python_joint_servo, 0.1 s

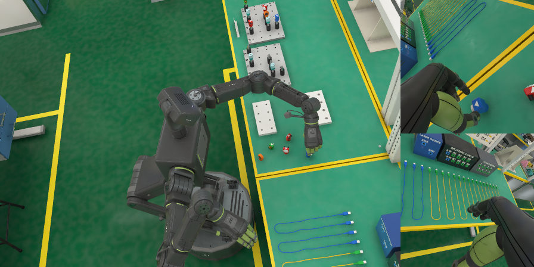R joints 144 81 -87 116 -88 115 -131, 319 -403 331, 0 0 -100, 94 -34 0, 96, tips 15 -12 123, 21 106 124, 4 106 125, -13 107 122, -28 104 102. L joints 82 31 -74 71 106 -72 -47, 558 99 64, 0 0 -100, -12 99 0, 20, tips 15 -22 125, 15 -71 126, 7 -43 74, -10 -40 66, -22 -39 60. Torso joints 280. Camera 519 -871 1750, -24 51 -83, 97 15 -19
right.servo_j([2.514, 1.420, -1.511, 2.022, -1.537, 2.006, -2.288])
right.gripper.move(0.096)
right.move_thumb(0.015, -0.012, 0.123)
right.move_index(0.021, 0.106, 0.124)
right.move_middle(0.004, 0.106, 0.125)
right.move_ring(-0.013, 0.107, 0.122)
right.move_little(-0.028, 0.104, 0.102)
left.servo_j([1.423, 0.549, -1.296, 1.243, 1.847, -1.261, -0.822])
left.gripper.move(0.020)
left.move_thumb(0.015, -0.022, 0.125)
left.move_index(0.015, -0.071, 0.126)
left.move_middle(0.007, -0.043, 0.074)
left.move_ring(-0.010, -0.040, 0.066)
left.move_little(-0.022, -0.039, 0.060)
torso.move(0.280)

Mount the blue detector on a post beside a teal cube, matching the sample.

left.servo_j([1.419, 0.544, -1.294, 1.232, 1.852, -1.269, -0.846])
left.move_thumb(0.015, -0.022, 0.124)
left.move_index(0.015, -0.072, 0.126)
left.move_ring(-0.010, -0.041, 0.065)
